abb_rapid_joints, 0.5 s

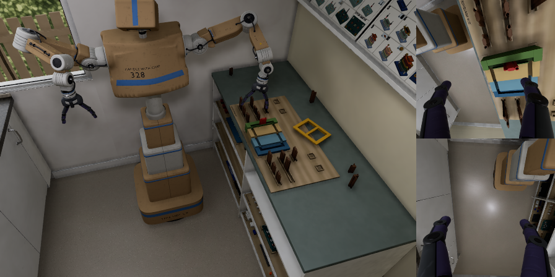R joints -13 127 25 136 -67 30 65, 255 -380 339, 0 0 -100, 0 100 0, 126, tips 0 -74 146, 0 74 147. L joints 8 110 -41 102 -45 25 -3, 242 556 199, 12 -22 -97, 25 95 -18, 126, tips 0 75 146, 0 -74 147. Torso joints 660. Base. Camera 1522 -66 1390, -67 18 -72, 26 96 -1
T_ROB_R: MoveAbsJ [-12.9,126.9,25.2,136.2,-67.3,29.9,64.9], vmax, fine, tool0;
T_ROB_R: g_MoveTo 126.1;
T_ROB_R: Set_thumb [0.0,-74.4,146.1];
T_ROB_R: Set_index [0.0,73.6,146.7];
T_ROB_L: MoveAbsJ [8.4,110.4,-40.8,102.3,-45.4,24.7,-3.0], vmax, fine, tool0;
T_ROB_L: g_MoveTo 126.1;
T_ROB_L: Set_thumb [0.0,74.6,146.0];
T_ROB_L: Set_index [0.0,-73.9,146.6];
Set_torso [660.3];
Set_base [0.0,0.0,0.0];

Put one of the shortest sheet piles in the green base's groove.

T_ROB_R: MoveAbsJ [-13.0,126.9,25.2,136.2,-67.3,29.7,64.9], vmax, fine, tool0;
T_ROB_L: MoveAbsJ [9.0,117.5,-48.6,104.3,-45.7,18.7,6.4], vmax, fine, tool0;
T_ROB_L: Set_index [0.0,-74.1,146.5];
